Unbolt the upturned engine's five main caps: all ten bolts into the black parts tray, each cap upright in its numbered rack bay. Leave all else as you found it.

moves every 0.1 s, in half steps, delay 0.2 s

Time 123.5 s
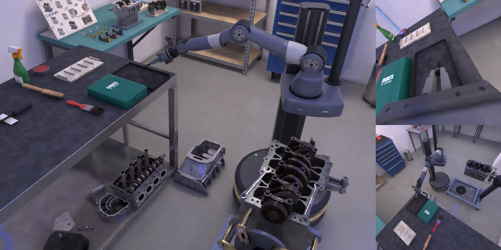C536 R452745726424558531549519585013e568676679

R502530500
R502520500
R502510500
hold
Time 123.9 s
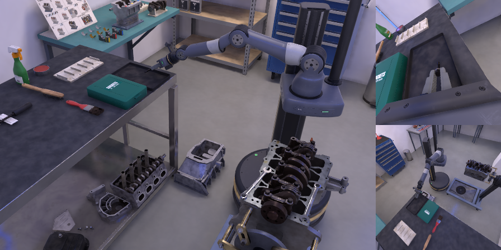C536 R452753727424558531549519585013e567682679

R502500498
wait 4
R503498494
hold
R503496496
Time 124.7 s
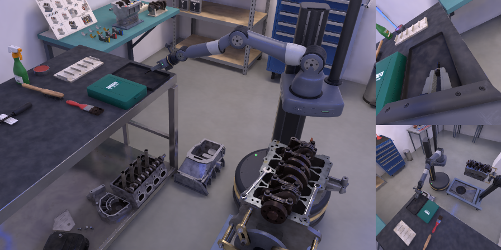C536 R452753726424558531549519585013e567682679

hold
hold
R502498498502500500515
hold
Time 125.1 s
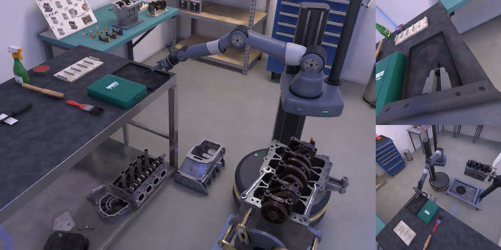C536 R452753726424558531549519585013e567681679

hold
hold
hold
hold
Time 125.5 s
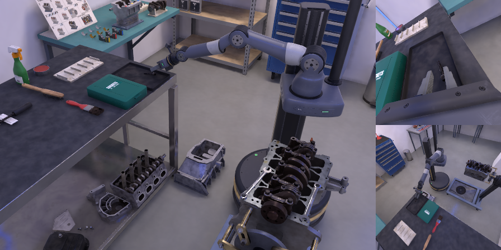C536 R452753726424558531549518585028e567681679

hold
hold
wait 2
R495466491496502501500
R489432476490504503500
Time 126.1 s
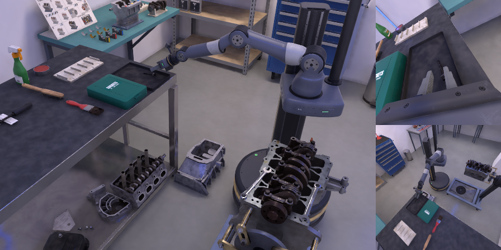C536 R452753726424558531549518585028e567681679

R480406441477508503500
R474400404465512503500
R474406374455518504500
R480424358449520503479
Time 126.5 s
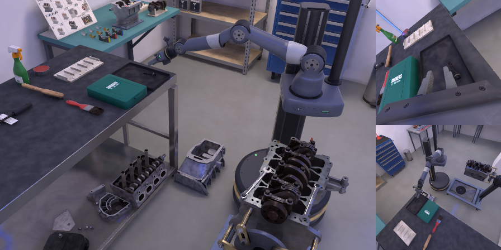C536 R448736714425560526553533578028e567670673

R490436347447522503500
R500446351447524501500
R505450343446526497500
R509456342446528495500
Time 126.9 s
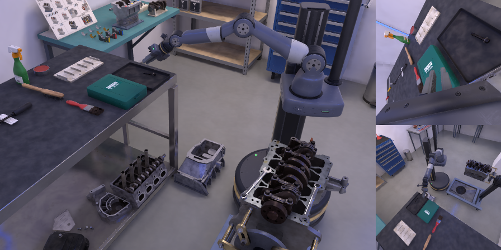C536 R445721683427566514563559550005e568657660

R517460339446530493500
R526464338447530491500
R535470343449532487500
R542474348451534485500
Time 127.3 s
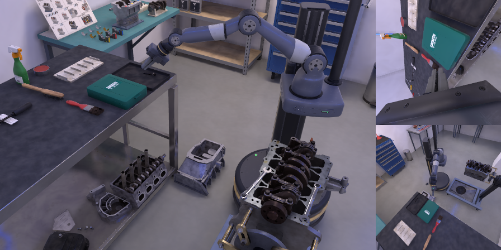C536 R449713648432573501573568509004e571649646

R548474349452536484500
R555474344452536482500
R563476347454538480500
R570476350457540478500
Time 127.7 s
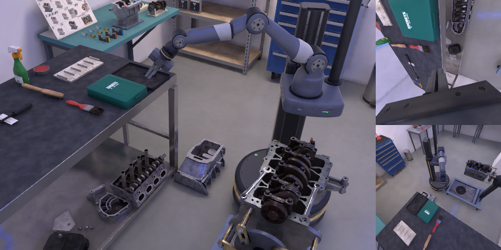C536 R459708615440579491577554467004e576643633

R576478355459542476500
R583482362461542475500
R595484365463544473500
R606482371467546471500
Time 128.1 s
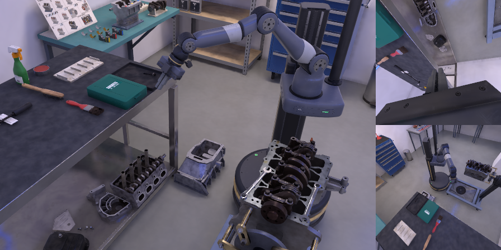C536 R475703583450585483568526431004e583638621

R611482378470548470500
R612482384472550470500
R618484389474552468500
R623486395478552469500
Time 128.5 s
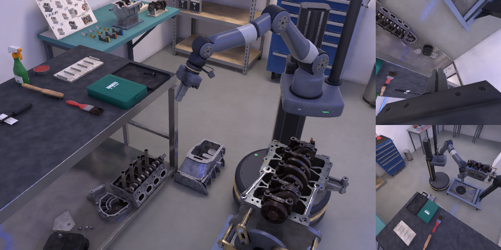C536 R498700556462590479540495409004e592633611

R632486401480554469500
R640488406484556468500
R643488414486558468500
R641488422490558468500
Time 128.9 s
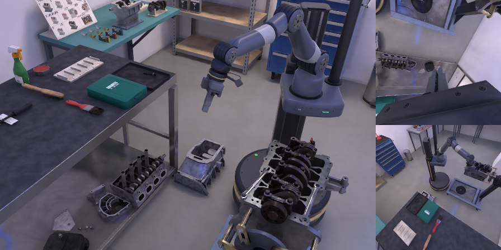C536 R526697534474594478498477403004e603628602

R644490432494560471500
R649494439497562473500
R656498448499564474500
R655500458501566474500
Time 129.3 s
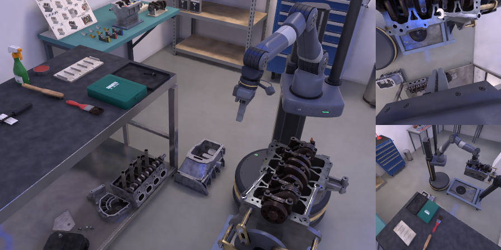C536 R558696518486597483451478416004e615625596

R657504470505568478500
R662506479509568481500
R663512491510570483500
R651518502512568487500
